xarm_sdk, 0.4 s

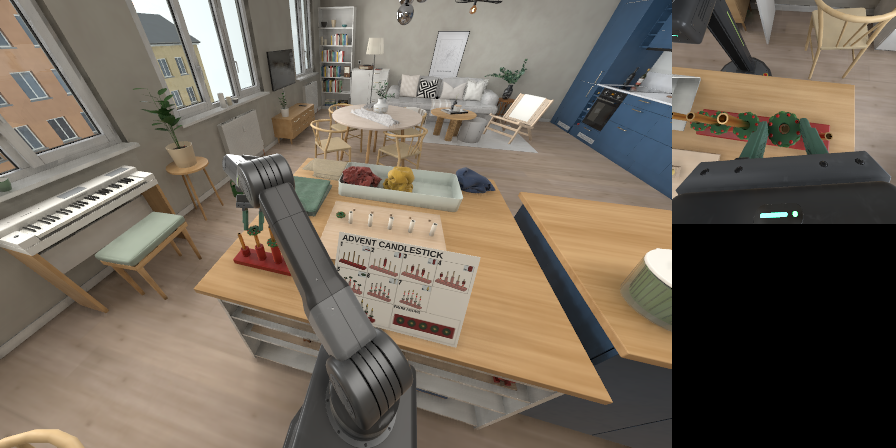R 450 484 201, -55 -11 -83, -20 98 0, 46. Base. Head 15 40. Camera -86 25 755, 74 19 -65, 25 -97 0
arm.set_servo_cartesian([449.7, 484.2, 200.7, 179.9, -34.2, -168.3])
arm.set_gripper_position(353)
base.move(0.0, 0.0, 0.0)
head.move(14.7, 40.1)

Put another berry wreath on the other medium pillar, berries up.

arm.set_servo_cartesian([449.7, 483.9, 175.1, 179.9, -34.2, -168.4])
arm.set_gripper_position(307)
base.move(-0.1, 0.0, 0.0)
head.move(14.5, 40.1)
